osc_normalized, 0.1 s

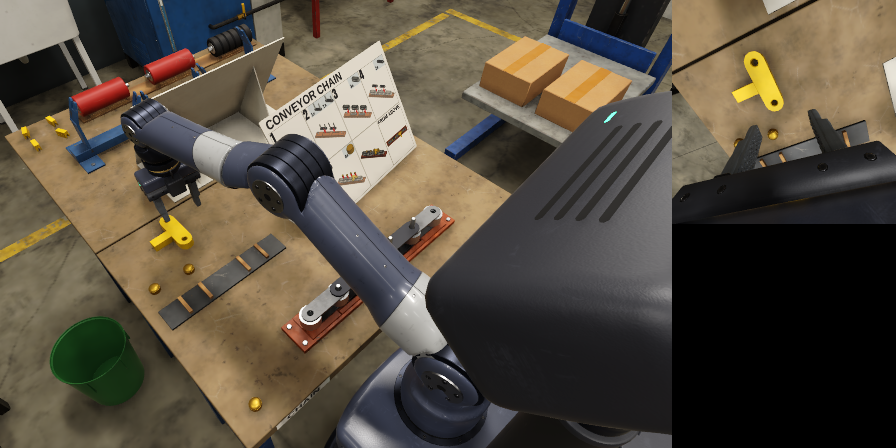R 689 111 118, -1 0 -100, -12 -99 0, 62. Base. Camera -18 335 858, 46 -45 -77, -70 -71 0

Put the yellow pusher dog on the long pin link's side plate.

[0.006, 0.010, -0.007, -0.003, -0.014, -0.022, -0.12, 0.000, 0.000, 0.000]
